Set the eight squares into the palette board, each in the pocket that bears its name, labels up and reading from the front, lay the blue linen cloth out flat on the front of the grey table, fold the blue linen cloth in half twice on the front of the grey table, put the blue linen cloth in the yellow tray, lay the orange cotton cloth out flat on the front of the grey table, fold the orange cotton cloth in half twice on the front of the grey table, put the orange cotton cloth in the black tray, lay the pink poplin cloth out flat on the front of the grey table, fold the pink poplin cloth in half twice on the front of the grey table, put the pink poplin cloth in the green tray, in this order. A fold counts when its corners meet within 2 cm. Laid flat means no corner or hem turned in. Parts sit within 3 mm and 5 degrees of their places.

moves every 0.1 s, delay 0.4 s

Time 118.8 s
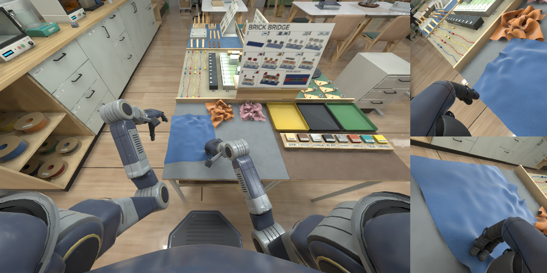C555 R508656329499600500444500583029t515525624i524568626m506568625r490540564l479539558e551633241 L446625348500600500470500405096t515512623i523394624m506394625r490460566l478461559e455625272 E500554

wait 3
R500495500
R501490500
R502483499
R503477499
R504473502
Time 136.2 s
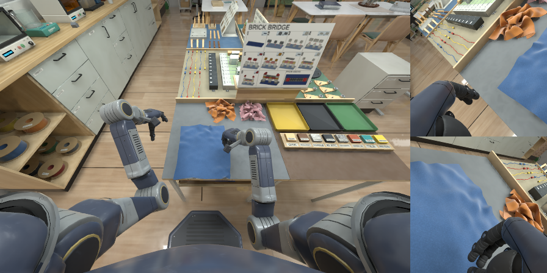C555 R529645338500600501453499588004t515537625i523556625m506556625r490540566l479539560e547632248 L446625348500600500470500405096t515512623i523394624m506394625r490460566l478461559e455625272 E500554

R517488517500514500500
R517488518500514500500
R517487518500514500500
R517487518500513500500e491491521
R514489516500511500500
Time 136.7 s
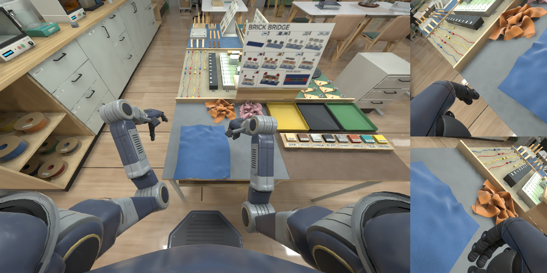C555 R536637346500600500474500597003t515538624i523556625m506556625r490540566l479539560e543630258 L446625348500600500470500405096t515512623i523394624m506394625r490460566l478461559e455625272 E500554

R511492512500509499500
R507495506
hold
R500499499501500500500
hold
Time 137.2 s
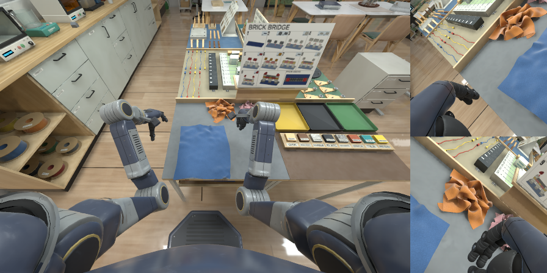C555 R544631356499600500497500600003t515538624i523556625m506556625r490540566l479539560e539626269 L446625348500600500470500405096t515512623i523394624m506394625r490460566l478461559e455626271 E500554

R499500500t500494500i500505500m500505500 L501500500t500496501i500507501m500504500
R497502501t500486500i500513500m500514500 L503502503t500488501i500515501m500512500
R494504504500499500500 L506505506500499500500i500514500m500512500
R490507507500498500500 L510509510500498500500t500488500i501511500m500512500
R486509510500497500500 L514514513500497500500t500488500i501512500m500512500
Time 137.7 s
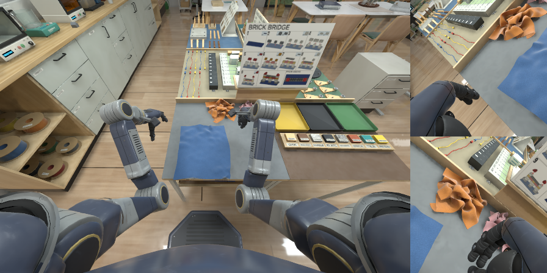C555 R546630357500600500500500600003t515538624i523556625m506556625r490540566l479539560e539625270 L446625348500600500470500405096t515512623i523395624m506394625r490460566l478461559e455626271 E500554

R483511512500497500500 L515516515500497500500t500487500i500513500m500512500
R482512512500497500500 L516516517501497500500t500487500i500512500m500512500
R482513511500496500500 L516516518501496500500t500489500i500511500m500512500
R482513512501496500500 L518516518500497500500t500490500i500505500m500511500
R482513513501497500500 L518515519500497500500t500493500i500503500m500505500
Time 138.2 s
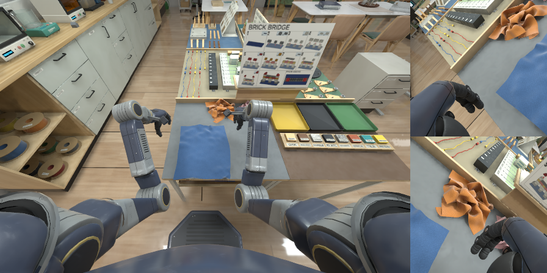C555 R540634361500600500497500600030t515525624i523569625m506570625r490540566l479539560e538625271 L451630353501600500473500404062t515493624i524418625m506414625r490460566l478461559e456626271 E500554

R483513512501497500500 L518515519501497500500t500497500m500503500
R484513511500496501500 L517515517501496500500t500501500
R484513510500496501500 L517516515501496500500t500495499i499504499m500505499r500500499l501500499
R487516508501497500500 L515519513501497500500t500498500i500501500m500501500r500499500l501500500
R490520506 L511522510t500495499i500503499m500502499
